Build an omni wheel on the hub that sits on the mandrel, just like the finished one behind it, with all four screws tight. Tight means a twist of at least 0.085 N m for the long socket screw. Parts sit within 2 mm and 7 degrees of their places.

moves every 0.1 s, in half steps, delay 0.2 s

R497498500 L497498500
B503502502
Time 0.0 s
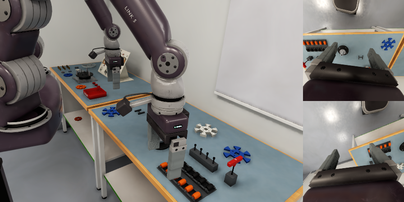C524 R511583347500600500460500592094e463477358 L461588481500600500461500592094e422475468

B512506506
B523512512
B534518518
B543523523
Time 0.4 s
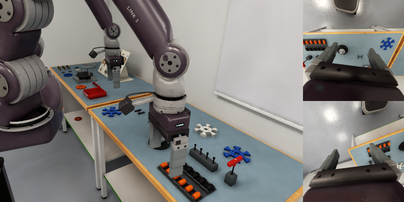C524 R514583352501600500459500591094e467477364 L462587485500600501459499591094e424475472

B550527527
B554530530
B556532531
B556531531
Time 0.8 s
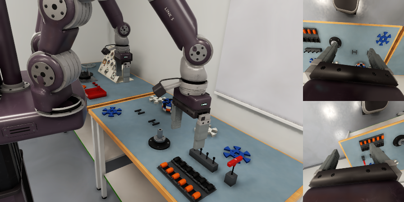C524 R533583382500600500452500588094e484477388 L471588510500600500452500588094e433475493

B553529529
B547526526
B540522522
B531517517
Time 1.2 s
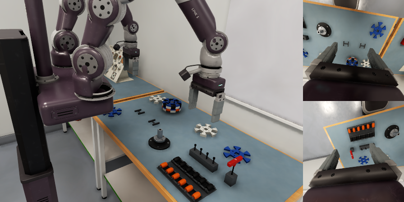C524 R550584415500600500444500583094e501477417 L477588538500600500445500584094e441474517

B520511511
hold
hold
hold
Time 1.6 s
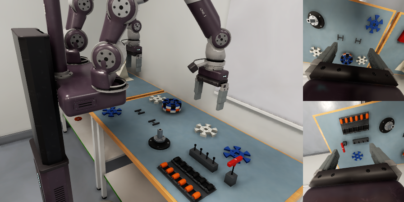C524 R556583430500600499441501581094e506476429 L478588550500600500442500582094e443474526

hold
L503502505
hold
hold
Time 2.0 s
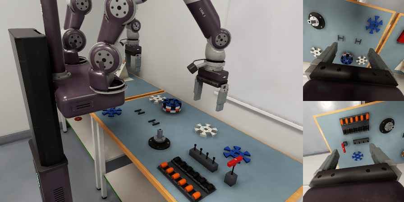C524 R556583427500600500442500581094e507477429 L478587547500600501442499582094e443475527

hold
hold
hold
hold
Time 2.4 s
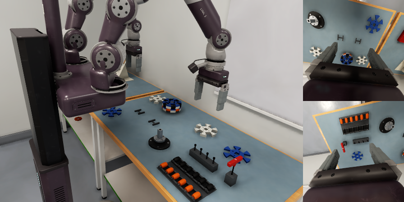C524 R556583428500600500442500581094e507477429 L478587548500600500442500582094e443474527

R499506503e501508502 L498508501e501508502
R498518501e500520500 L498520501e500520500
R497532499e500534500 L498532501e500534500
R497544499e503542501 L497544499e503542501
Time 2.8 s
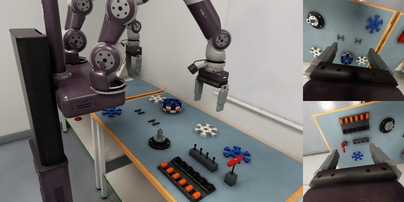C524 R556586428500600500442500581094e507479429 L478590548500600500442500582094e443477527

R497550499e505546501 L496550498e506546503
R497546499e503544501 L497546499e504544502
R497542499e502544499 L498542501e501544502
R496540500e500542500 L496542500e500544500
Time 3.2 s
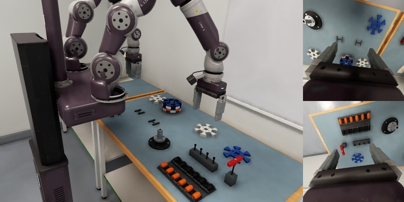C524 R556596428500600500442500581094e508488429 L478600548500600500442500582094e444486527

R496540500e500542500 L496540500e500542500
R497538499e500542500 L497538499e500540500
R498538501e500542500 L497538499e500542500
R498538501e500542500 L498538501e499542498
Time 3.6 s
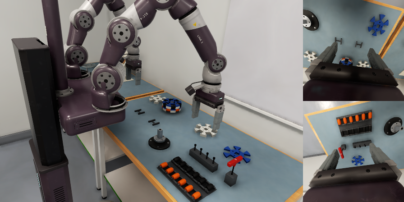C524 R556605428500600500442500581094e508497429 L478609548500600500442500582094e444495527

R497540499e500542500 L498540501e500542500
R497538499e500540500 L497538499e500542500
R497528499e496536500 L497530499e495538496
R497516499e493526499 L497516499e493524495
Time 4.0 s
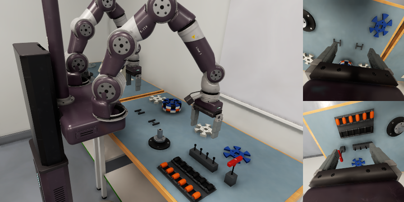C524 R556614428500600500442500581094e508506429 L478618548500600500442500582094e444504527

hold
hold
R498498501 L498500501
hold
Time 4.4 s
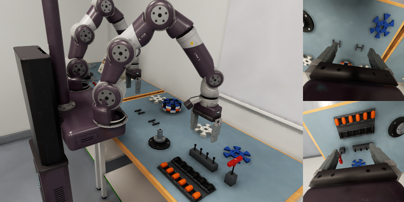C524 R556616428500600500442500581094e506509429 L478620548500600500442500582094e443507526

hold
R493526479500500500460 L509510525502502496486
R488556454500500500460 L525520552505506493500
R486582432500502500460 L540530578507508489500
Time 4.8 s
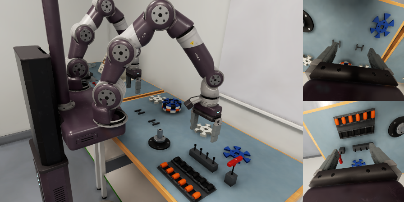C524 R555618426500600500442500581077e508510428 L479621550501600501443500582093e444508528

R484596419500502500476 L551536598508510486500
R482604416 L553540605510510485500
R481604419 L552540608512510484500
R484598431 L551538606511512482500
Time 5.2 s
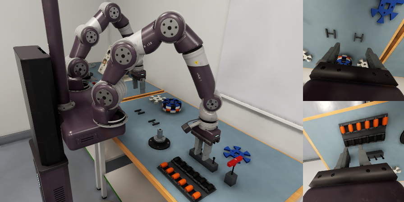C524 R553638411499600501442499582030e518521418 L490628569510599505448501586080e451517540

R486588448 L552538608511512482500
R490564471 L552540608511510482500
R494538490 L554540607511510482500
R496516498 L552538608511510482500
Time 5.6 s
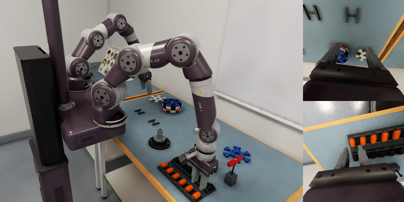C524 R551656400499600501442499582030e526534408 L502637591521597510456501590080e456530553

L552538608510510481500
L553542605510510481500
L550546600508510482500
L540552578507508484500
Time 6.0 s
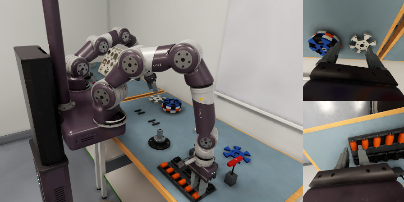C524 R551658399500600500442500582030e527536407 L514645614533593513463501593080e458550565

L528552553507506489500
L515542526
L503526510502500496500
L498512501
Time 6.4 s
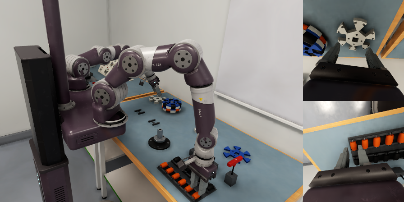C524 R551658399500600500442500582030e527536407 L520656626540591514467500595080e459571570

hold
hold
hold
hold
hold
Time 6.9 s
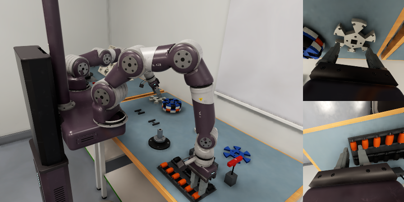C524 R551659399500600500442500582030e527536407 L521658626541590514467500594080e459573570

R497496499 L496496500
hold
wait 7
L501516497
L503534498499502498500
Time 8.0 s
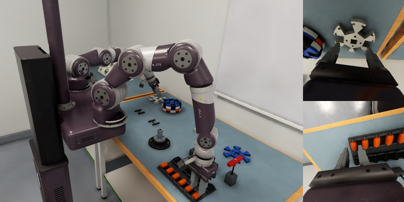C524 R550658399500600500442500582030e526536407 L520657626541590514467500594080e459573570

L503540498
L500530500
L497516499502500499500
hold
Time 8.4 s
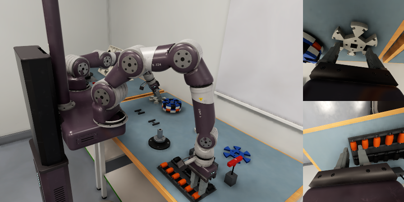C524 R550658399500600500442500582030e526536407 L521664626541590513468501595080e459582570

hold
L499498498500500500460
L499498498500500500460
L497498499500500500460
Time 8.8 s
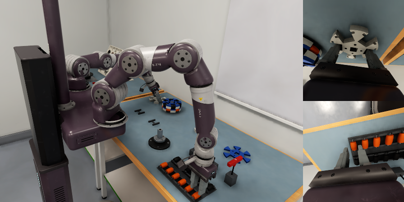C524 R550658399500600500442500582030e526536407 L521666626542590514468500595080e459582570

L497498499500500500490
L497498499500500500490
L496498498500500500490
hold
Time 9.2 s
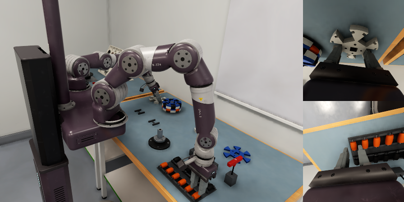C524 R550658399500600500442500582030e526536407 L521666626542590514468500595066e459582570

hold
hold
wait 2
L497478499
L499458498
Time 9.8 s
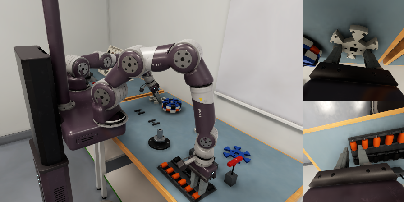C524 R550658399500600500442500582030e526536407 L521666626542590514468500595066e459582570

L498436497
L499424489
L498404469500498500500
L498394448
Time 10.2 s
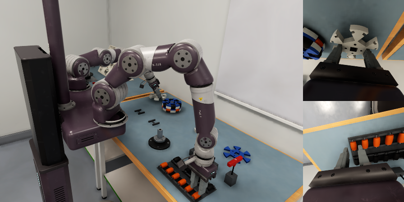C524 R550658399500600500442500582030e526536407 L521654625542590514468500595066e459569570

L498398423498496501500
L497412405498494501500
L498428391498494501500
L496442385498496501500
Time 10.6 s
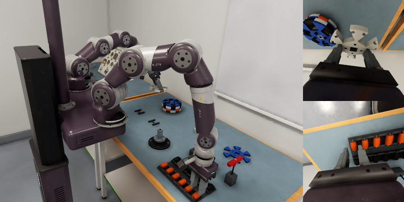C524 R550658399500600500442500582030e526536407 L521634611542589517464499593066e458542560

L496454380498494501500
L499462376498494501500
L498470375497494502500
L498476375498494501500
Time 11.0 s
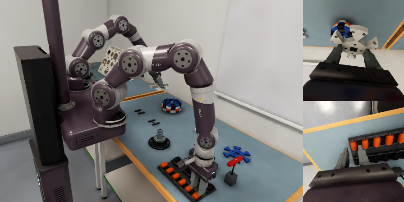C524 R550658399500600500442500582030e526536407 L520624585541589519460499591066e457525544

L498482379498494501500
L498486384497494499500
L499490385497494499500
L498492384498494501500
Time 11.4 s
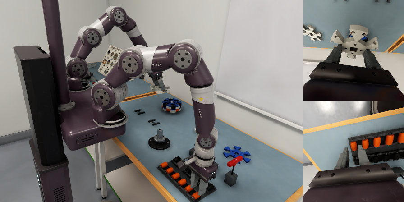C524 R551658399500600500442500582030e527536408 L520620560539590520455500589066e457516529

L497494377498494501500
L496498371500494500500
L495502370500494500500
L496506371498494501500
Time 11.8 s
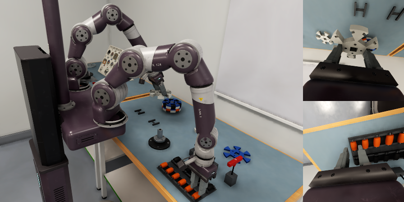C524 R550658399500600500442500582030e526536408 L520619535538590523450499587066e452516514

L497514373497494499500
L497522373497494499500
L497534377497494499500
L496552385498494501500
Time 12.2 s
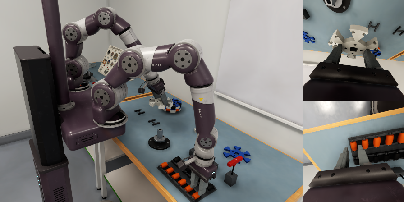C524 R551658399500600500442500582030e527536408 L519622508537590525446500584066e451520501

L496566408
L495574438499498498500
L496566468
L495544487
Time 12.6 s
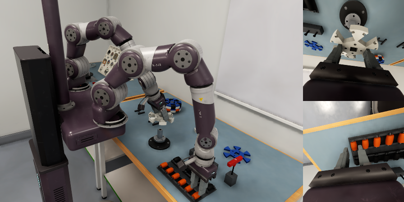C524 R551658399500600500442500582030e526536408 L519635489536590526443499582066e457531490

L496522498
hold
hold
hold
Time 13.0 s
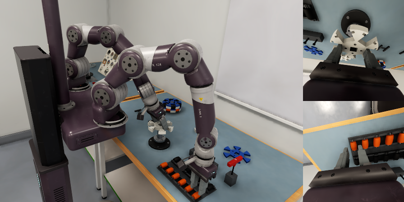C524 R550658399500600500442500582030e526536408 L519642487536590525443500582066e459535488

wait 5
L497502499
L497506499
L497508499
L497508499
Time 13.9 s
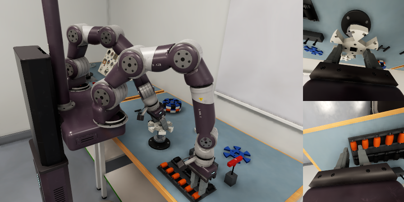C524 R550658399500600500442500582030e526536408 L519643487536590525443500582066e459536488

L497512499
L497512502500500500500
L497506502
hold
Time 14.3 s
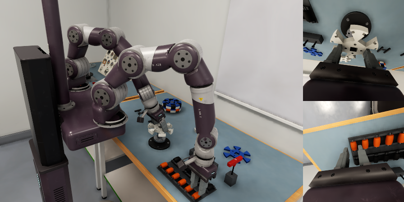C524 R551658399500600500442500582030e526536408 L519645487536590525443500582066e460538487

hold
L497516499
L497534499
L498542501
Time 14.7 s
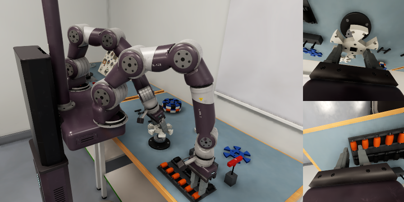C524 R550658399500600500442500582030e526536408 L519647487536590525443500582066e460540487

L498540501
L496530500
L496518500
L496508500
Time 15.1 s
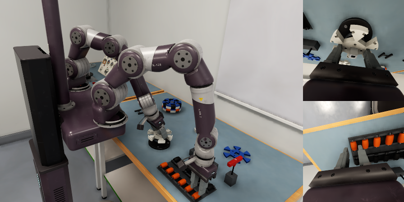C524 R551658399500600500442500582030e526536408 L519656487536590526443500582066e462547486

hold
hold
L498502501501500502510
L498502501501500502509
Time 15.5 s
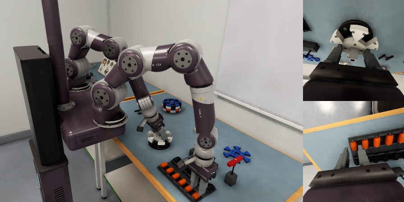C524 R550658399500600500442500582030e527536408 L519657487537590525443500582066e462548486

hold
hold
R497508502 L498490501
R494528501 L498476501
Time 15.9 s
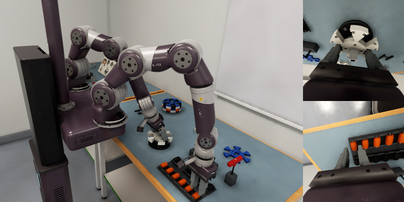C524 R550658399500600500442500582030e527536408 L519657487536590526443500582075e463548486

R496538500 L498464501
R497534499 L496462500
R497522502 L493458504492500502500
L484452512482502508500
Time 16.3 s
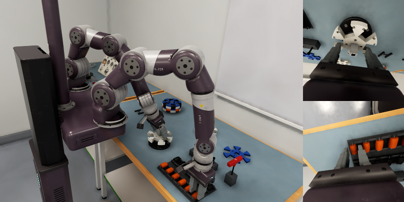C524 R550665399499600500442500582030e529542407 L519651487536590526443499582075e461543487

L476458518477502513505
L473476522480502514500
L472492523482502513500
L472498523481502511500
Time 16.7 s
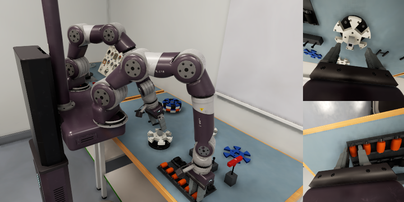C524 R550667399500600500442500582030e530543407 L515643490529595512444507583080e461531493

L470498524481502511500
R497498499500502500470 L467498528485500511500
L448498555493500508500
L424498585502500508500
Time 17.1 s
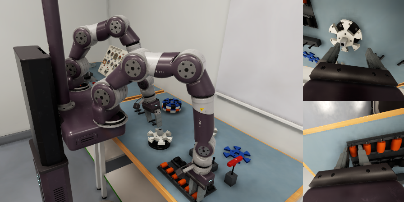C524 R550667399500600500443500582028e530543406 L509643495521598499444513582080e466525500

L410498600505500509500
L406500602506500510500
L408498601504500511500
L407498604504500511500
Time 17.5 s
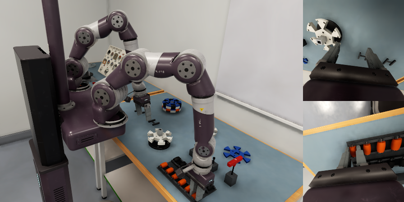C524 R550667399500600500443500582020e530543406 L492643514516599502443508582080e462520512

L408498605502500512500
L408496605501500511500
L410492604501500511500
L412492603499500510500
